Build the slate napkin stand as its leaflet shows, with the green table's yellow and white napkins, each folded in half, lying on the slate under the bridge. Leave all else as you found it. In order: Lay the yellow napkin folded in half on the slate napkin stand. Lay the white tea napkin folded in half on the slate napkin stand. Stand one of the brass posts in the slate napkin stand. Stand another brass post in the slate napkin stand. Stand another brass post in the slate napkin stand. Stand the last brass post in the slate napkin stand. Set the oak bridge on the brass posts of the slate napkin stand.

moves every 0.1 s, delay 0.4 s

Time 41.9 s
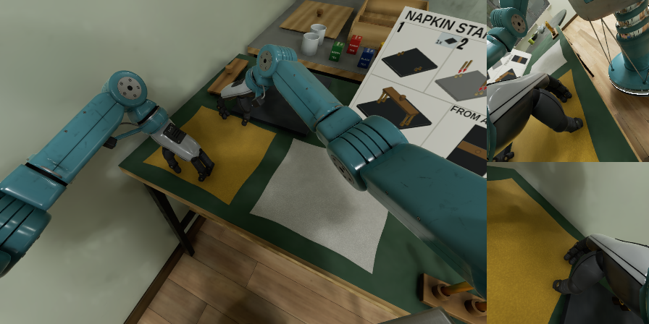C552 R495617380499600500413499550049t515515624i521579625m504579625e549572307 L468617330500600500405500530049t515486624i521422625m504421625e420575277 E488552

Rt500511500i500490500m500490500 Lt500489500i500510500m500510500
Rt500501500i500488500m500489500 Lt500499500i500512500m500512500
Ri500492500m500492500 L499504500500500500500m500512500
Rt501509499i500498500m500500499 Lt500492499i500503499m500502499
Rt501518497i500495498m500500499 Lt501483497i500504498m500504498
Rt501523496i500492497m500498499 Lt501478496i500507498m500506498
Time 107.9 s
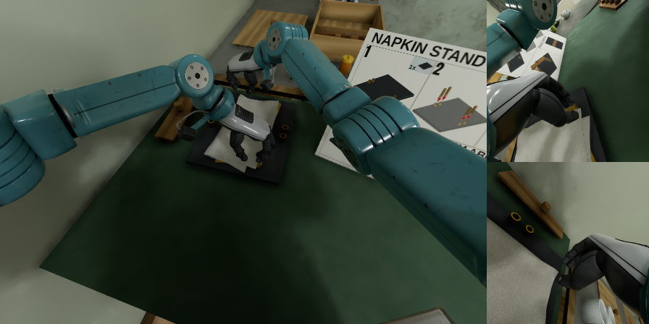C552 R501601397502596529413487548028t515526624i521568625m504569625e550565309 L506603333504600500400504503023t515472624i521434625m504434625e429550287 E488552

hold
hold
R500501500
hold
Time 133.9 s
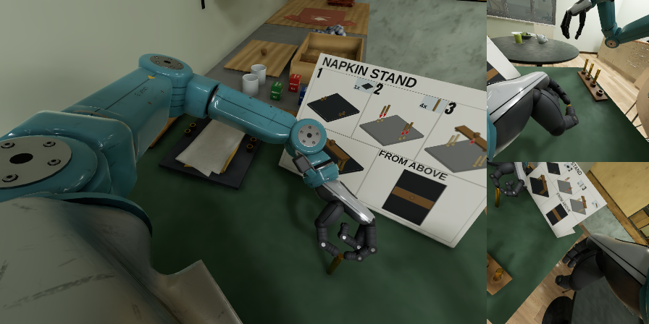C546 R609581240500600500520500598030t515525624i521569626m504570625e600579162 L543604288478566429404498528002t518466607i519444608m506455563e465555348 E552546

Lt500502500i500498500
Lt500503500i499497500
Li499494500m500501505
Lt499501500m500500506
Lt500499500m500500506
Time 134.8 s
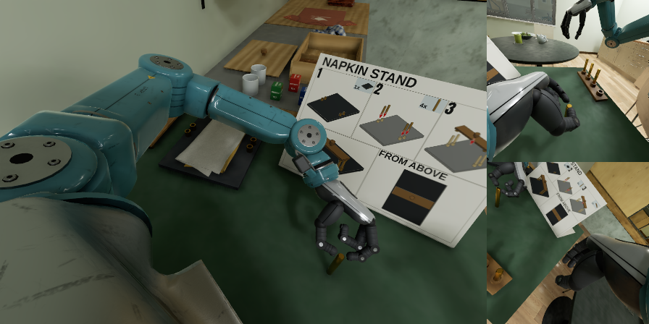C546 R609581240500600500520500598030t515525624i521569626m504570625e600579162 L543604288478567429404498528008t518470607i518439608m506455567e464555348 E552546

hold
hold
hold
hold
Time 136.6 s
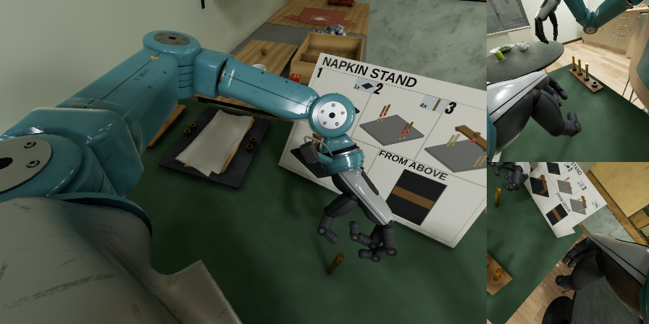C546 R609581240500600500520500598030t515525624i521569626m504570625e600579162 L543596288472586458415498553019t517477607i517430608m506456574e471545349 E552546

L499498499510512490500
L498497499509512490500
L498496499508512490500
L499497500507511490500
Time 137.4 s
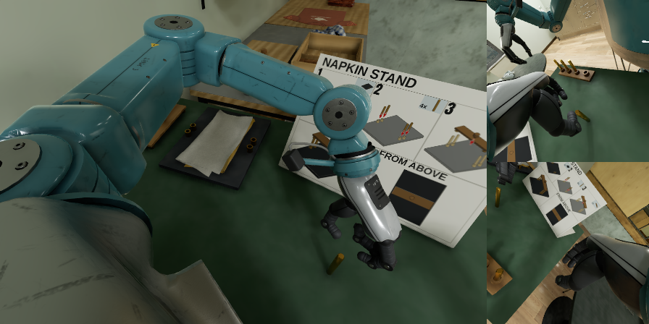C546 R609581240500600500520500598030t515525624i521569626m504570625e600579162 L543594289491599494438499579019t517477607i517430608m506456574e473539348 E552546

L500500500
hold
hold
Lt500501501i500499502
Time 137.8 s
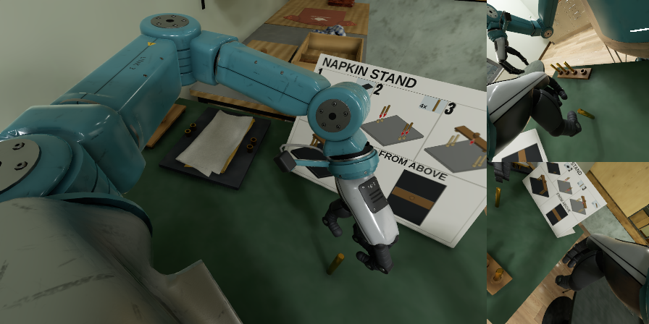C546 R609581240500600500520500598030t515525624i521569626m504570625e600579162 L543594289500600500446500584019t517477607i517430608m506456574e473539348 E552546

Lt501506508i499492510m499499511
Lt501518516i501479517m498491532
Lt500528515i502473514m498462547
Lt500529508i504478506m498441538
Lt498518501i504489500m500447518
Li503493499m500473502
Lt498503499m500489499
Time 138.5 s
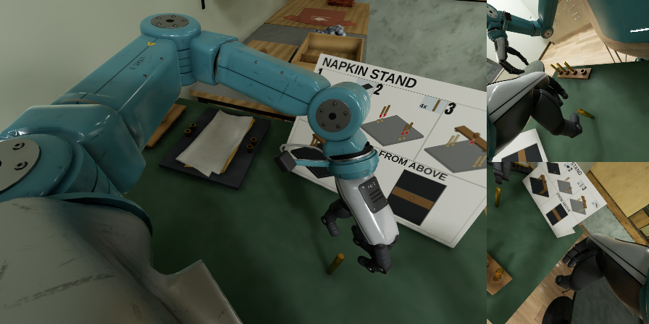C546 R609581240500600500520500598030t515525624i521569626m504570625e600579162 L543594289500600500446500584030t518483615i516420619m506456588e472539348 E552546

Lm500496500
hold
hold
hold
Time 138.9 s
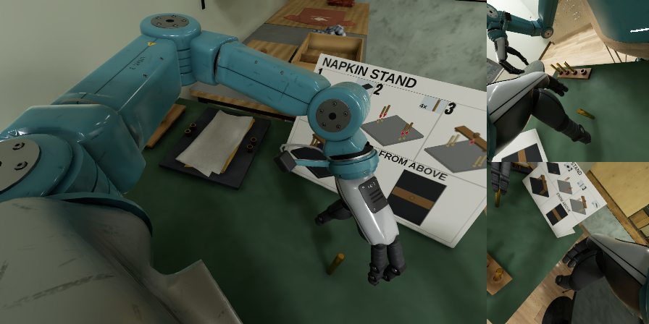C546 R609581240500600500520500598030t515525624i521569626m504570625e600579162 L543594289500600500446500584096t516511623i521397625m504397626e473539348 E552546

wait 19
L500502500t500497501i500503501m500504500
L500503500t500492502i500507502m500503500
L500505500t500491501i500508501m500508500
L500507500t500490501i500509501m500507500
L500508500t500490500i500510500m500511500
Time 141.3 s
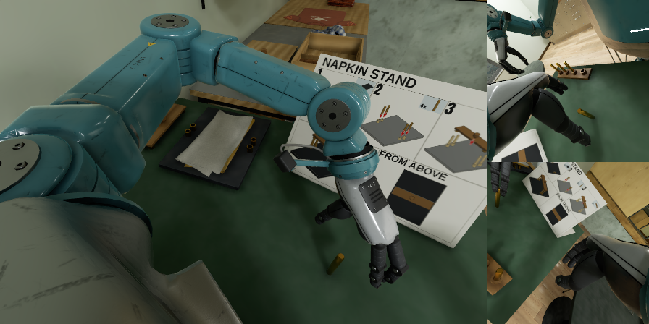C546 R609581240500600500520500598030t515525624i521569626m504570625e600579162 L543594289500600500446500584096t515512623i521394624m504393625e472539348 E552546

L499508500t500494500i500510500m500512500
L500507500t500491500i500510500m500512500
L500508500t500488500i500510500m500512500
L500512500t500489500i500510500m500512500e502502500
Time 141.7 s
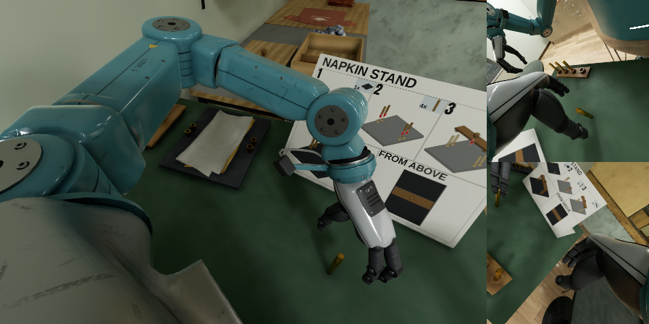C546 R609581240500600500520500598030t515525624i521569626m504570625e600579162 L543596289500600500446500584083t515501625i521405626m504402625e473540348 E552546

L500515500t500490500i500510500m500512500
L500517500t500491500i500512500m500512500
L499518500t500491500i500512500m500506500
L500515499t500490500i500507500m500506500
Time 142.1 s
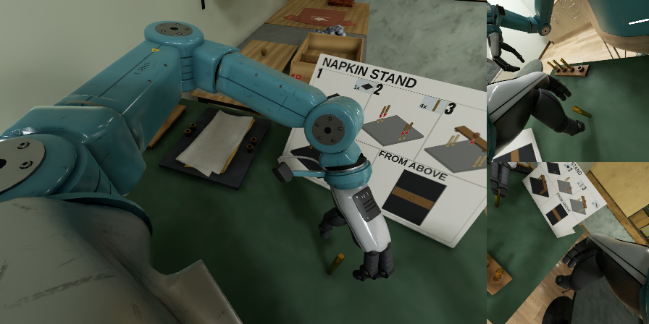C546 R609581240500600500520500598030t515525624i521569626m504570625e600579162 L543600289500600500446500584057t515489625i521418626m504417625e473542348 E552546

L500510500t500500499i500503499m500501499
L500505500t500496499i500505499m500505499
Lt500498500i500501500m500502500
Lt500499500i500501500m500500501
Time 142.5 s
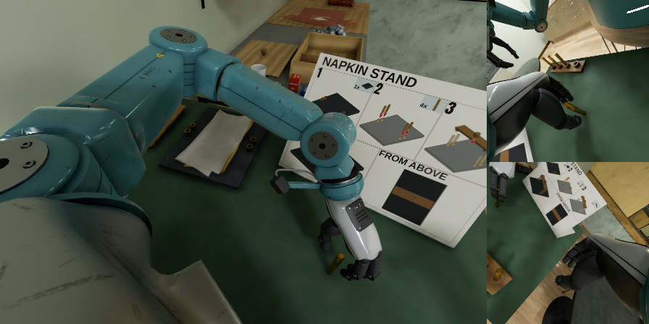C546 R609581240500600500520500598030t515525624i521569626m504570625e600579162 L543607289499600500446500584033t515479625i521432626m504429626e473544348 E552546

Lt500495499i500503499m500501500
Lt500497500i500505500m500505500
Lt500496500
Li500503501m500505500
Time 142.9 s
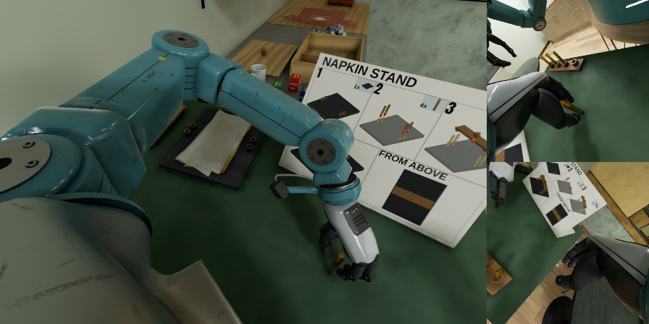C546 R609581240500600500520500598030t515525624i521569626m504570625e600579162 L543609289500600500446500584026t515474624i521435625m504433625e474545348 E552546

Lt500497500i500505500m500505500
Lt500497500i500506500m500505500
Lt500496500i500506499m500505500
Lt500496500i500506500m500505500
Lt500496500i500505500m500505500
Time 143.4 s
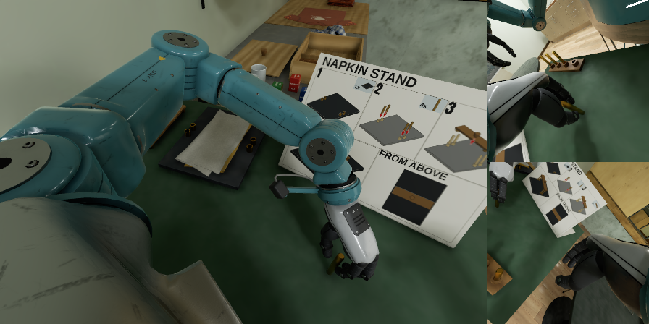C546 R609581240500600500520500598030t515525624i521569626m504570625e600579162 L543609289500600500446500584017t515471624i521440626m504438625e474545348 E552546

Lt500496500m500505500
Lt500498499m500501499
Lt500494498i500504498m500501498
Lt500490497i499506497m500502498
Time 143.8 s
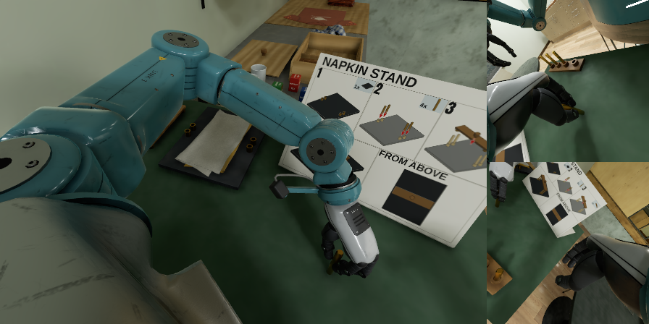C546 R609581240500600500520500598030t515525624i521569626m504570625e600579162 L543609289500600500446500584007t516467624i521446626m504443625e474545348 E552546

Lm500504498
Lt500494498i500501499
Lt500495499m501505498
hold
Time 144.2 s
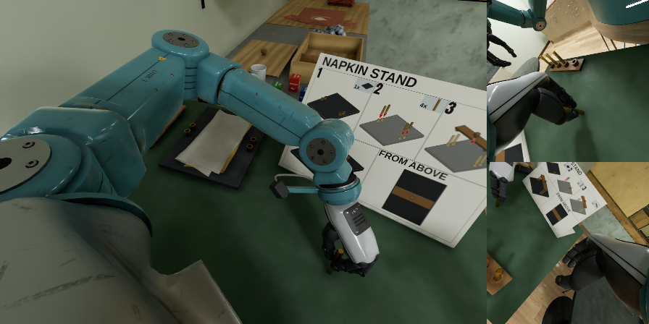C546 R609581240500600500520500598030t515525624i521569626m504570625e600579162 L543609289500600500446500584004t516466624i521449626m504445625e474545348 E552546

Li500501500
hold
hold
L500491500m500506497
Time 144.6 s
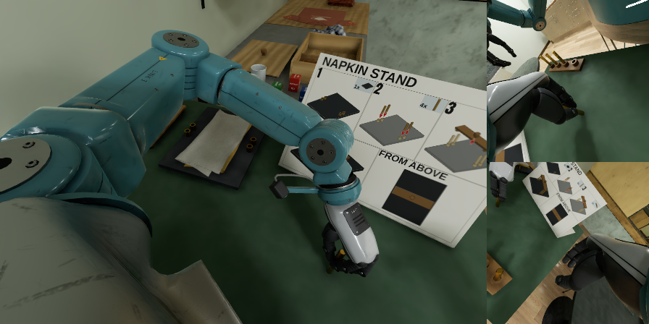C546 R609581240500600500520500598030t515525624i521569626m504570625e600579162 L543609289500600500446500584001t516464624i521451624m504444626e474545348 E552546

L500482500t499494498
L500475500i500502500m500507497
L500473500t500493497
L500475500t500492497i499503499m501507497e498486500
L500480500m501507497e498487500
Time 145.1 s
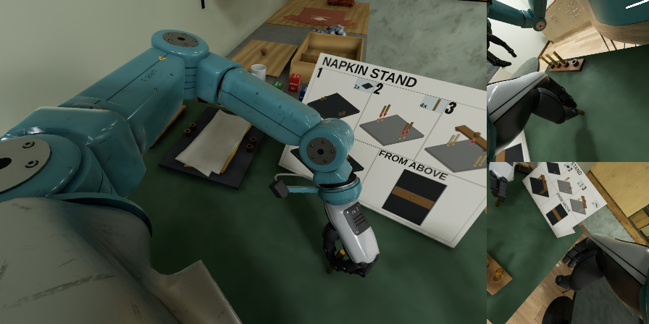C546 R609581240500600500520500598030t515525624i521569626m504570625e600579162 L543607289500600500446500584001t516464624i521451624m504444626e473545348 E552546

L500488500t499491498m501508497
Li500502499
hold
hold
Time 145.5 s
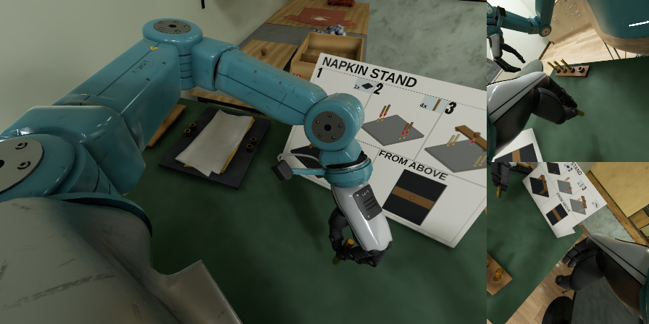C546 R609581240500600500520500598030t515525624i521569626m504570625e600579162 L543597289500600500446500584000t516463624i521452625m504445626e472540348 E552546

L494499508500499500500
L487498518500497500500
L479496529500495500500
L474495536500495500500
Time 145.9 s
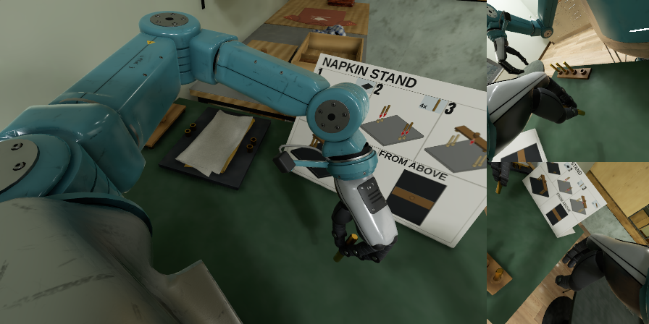C546 R609581240500600500520500598030t515525624i521569626m504570625e600579162 L543594289500600500446500584000t516463624i521452624m504444626e472538348 E552546

L471495541500494500500
L470495542500493500500
L470494543501493500500
L470494543501494501500
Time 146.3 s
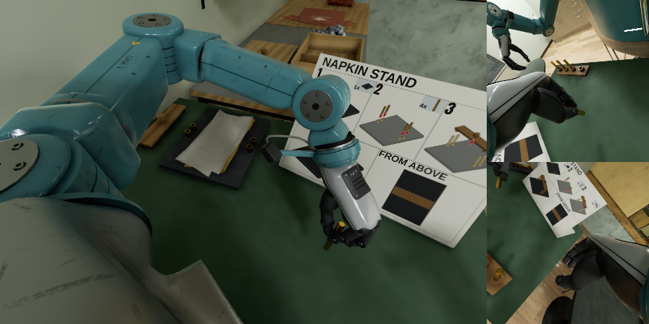C546 R609581240500600500520500598030t515525624i521569626m504570625e600579162 L538593296500600500443500582000t516463624i521452624m504444626e463539349 E552546

L469494543500494501500i500501500m500509495
L469495543500493501500
L469495543500493500500
L470495543500493500500
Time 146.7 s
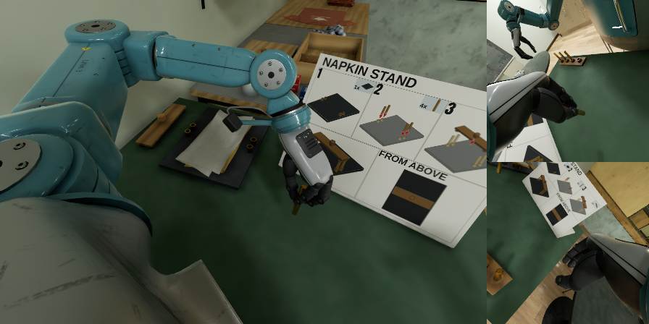C546 R609581240500600500520499598030t515525624i521569626m504570625e600579162 L525591314501600500435500576000t516463624i521452624m504444626e442541347 E552546

L469496543500493501500
L469498542500493501500
L468499542501492500500
L468500542501492500500t497492497
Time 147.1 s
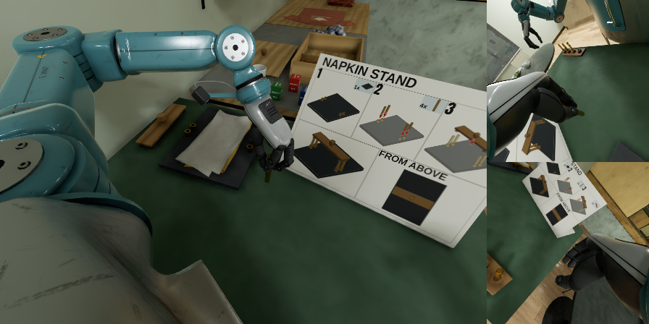C546 R609581240500600500520499598030t515525624i521569626m504570625e600579162 L512589332500600500428500569000t516463624i521452625m503445626e427542341 E552546

L467501542501492501500
L468502541500491501500
L468503541500491501500e497503498
L467503541501491500500e500503500
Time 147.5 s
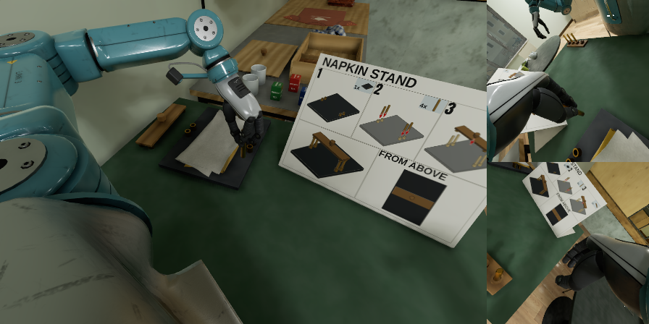C546 R609581240500600500520500598030t515525624i521569626m504570625e600579162 L499587350501600500421501561000t517463624i521452625m503445626e419542336 E552546

L467502542501491500500
L467502541500491501500
L468503541500492501500
L469504541501492501500
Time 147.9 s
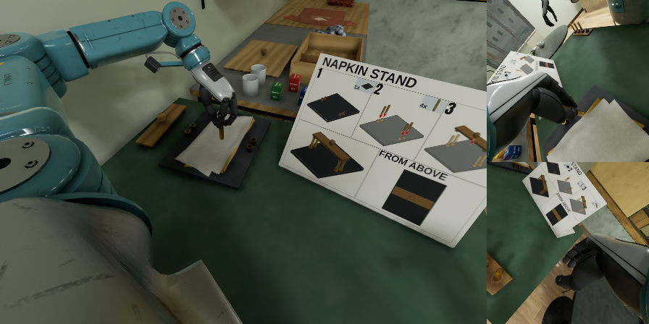C546 R609581240500600500520499598030t515525624i521569626m504570625e600579162 L485588368500600499414501551000t516463624i521452625m503445626e416542334 E552546

L472507536501493501500e518499512
L477511528501495500500e519498512
L487515515501497500500e511500507
L496517504e502503502
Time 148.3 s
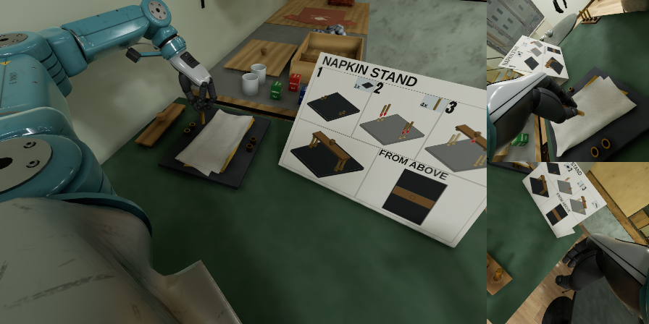C546 R609580240500600500520499598030t515525624i521569626m504570625e600579162 L470589385501600499408501539000t516463624i521452625m503445626e419542336 E552546

L501511499e498502499
hold
hold
L500500500
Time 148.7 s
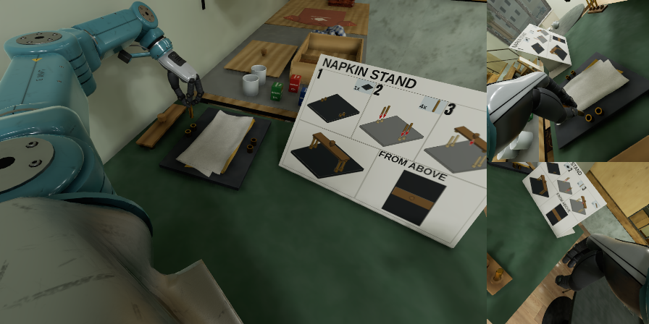C546 R610581240500600500520500598030t515525624i521569626m504570625e600579162 L461594397501600500405501532000t516463624i521452625m503445626e426543340 E552546

Lt496491497
hold
hold
L500501500
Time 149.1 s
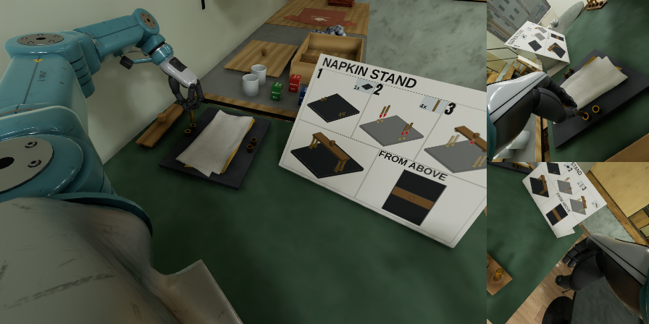C546 R609581240500600500520500598030t515525624i521569626m504570625e600579162 L461597397501600500405500532000t516463624i521452625m503445626e425543340 E552546

L500503501t497492497i499505498m501507497
L501505501
L501506501i500503498m501508496
L500506500
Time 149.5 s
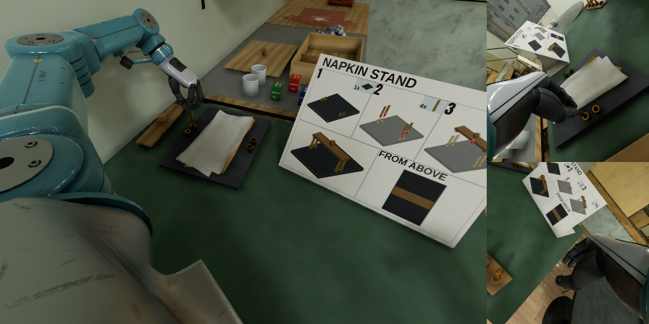C546 R609581240500600500520500598030t515525624i521569626m504570625e600579162 L461597397501600500405500532000t516463624i521452625m503445626e425543340 E552546

L500506500i500502499m501508496
L500506500
L500506500
L500505500
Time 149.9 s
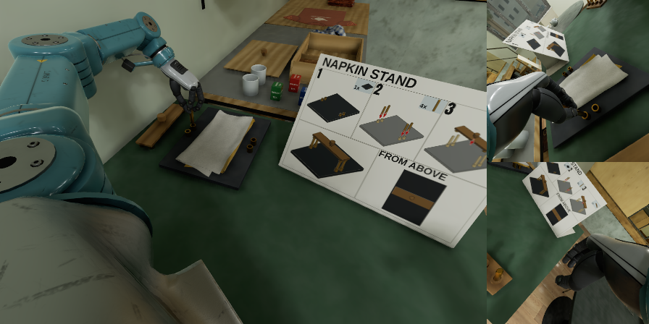C546 R609581240500600500520500598030t515525624i521569626m504570625e600579162 L461599397501600500405500532000t515464624i521454624m504445626e426543340 E552546

L501505499
L501505499
L500506500
L500506500
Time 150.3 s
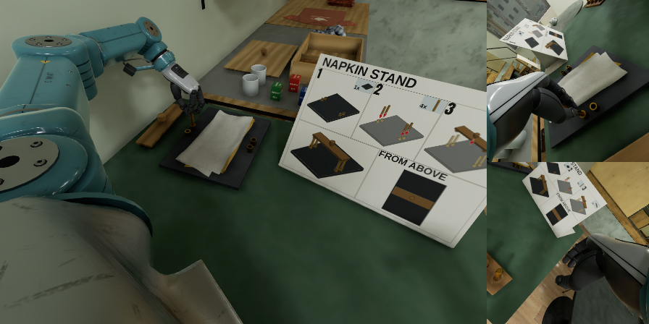C546 R609581240500600500520500598030t515525624i521569626m504570625e600579162 L461602397500600500405500532000t515464624i521455624m504445626e426544340 E552546

L500505500
L500504500
hold
hold
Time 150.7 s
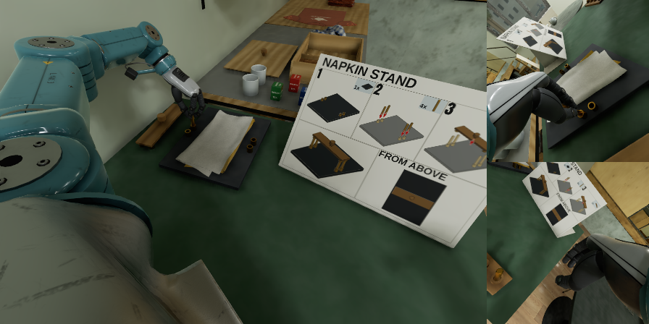C546 R609581240500600500520500598030t515525624i521569626m504570625e600579162 L461604397500600500405500532000t515464624i521455623m504445626e427545341 E552546

hold
E490501
E469504
E439507
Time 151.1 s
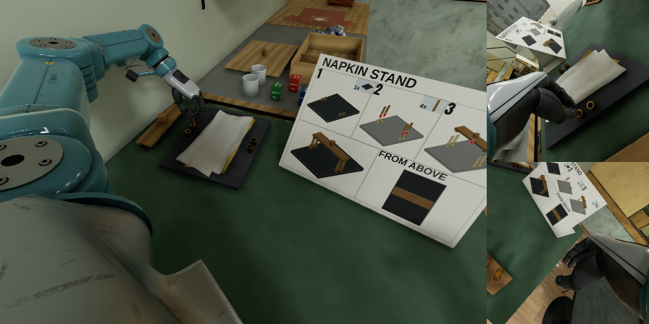C546 R609581240500600500520500598030t515525624i521569626m504570625e600579162 L461605397501600500405500532000t515464624i521455623m504445626e427545341 E552546

E409510
E383513
Lt499491497 E362515
E349516
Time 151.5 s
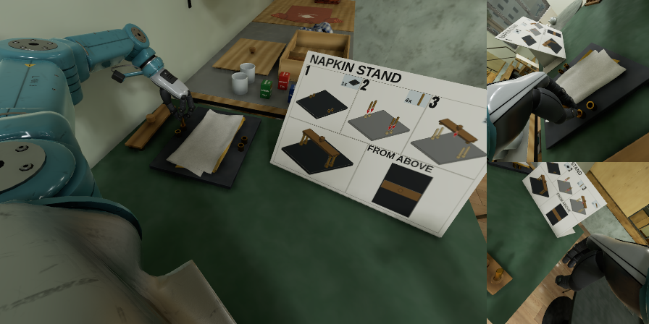C547 R608581248500600500513500599030t515525624i521569626m504570625e604579170 L448605394500600500403500524000t515464624i521455623m504445626e418545335 E548546

L500501501 E343517
E347517
E359515
E378513
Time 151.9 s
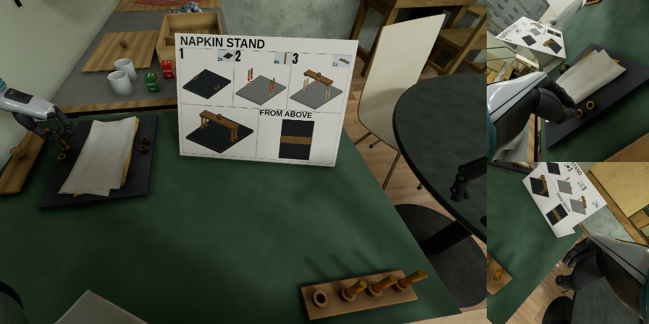C550 R584580300500600501461500592030t515525624i521569626m504570625e620578230 L373604346500600501404500473000t515464624i521455623m504445626e376543280 E518550

E404510
E436507
hold
hold
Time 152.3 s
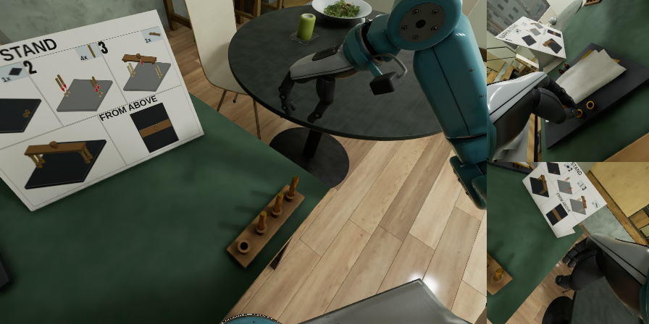C554 R522578336500600500413500549030t515525624i521569626m504570625e593576304 L327602242500600501441500419000t515464624i521455623m504445626e371542193 E479554

hold
hold
hold
hold
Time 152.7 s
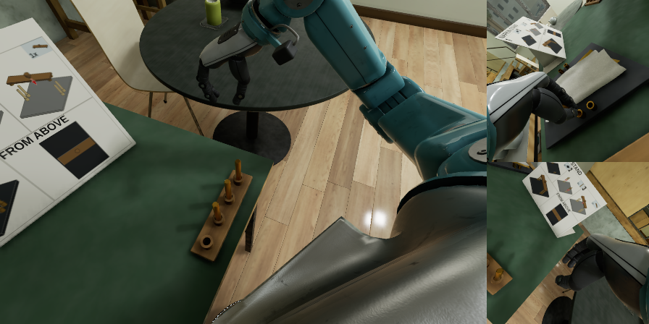C556 R491577338500600500403500523030t515525624i521569626m504570625e569575327 L331602194500600501466500406000t515464624i521455623m504445626e386541158 E463555

hold
Lt500495499i500501500m500505498
Lt500499500i500501500m500501500
Lt500501500i500499500m500499500
Lt500501500i500497500m500498500
Lt500502500i500495501m500498500
Lt500502500i500496500m500497500
